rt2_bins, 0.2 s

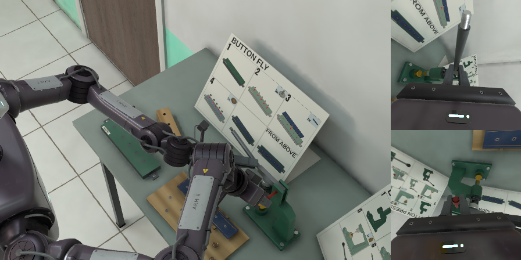R 627 -241 208, 55 -20 -81, -16 93 -34, 16. L 659 -135 215, 84 -48 -25, 7 -37 93, 11. Base. Camera 165 -725 1388, 28 52 -80, 88 -47 0

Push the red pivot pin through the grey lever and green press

0 132 129 127 128 128 128 254 128 128 128 128 128 128 254 128 128 128
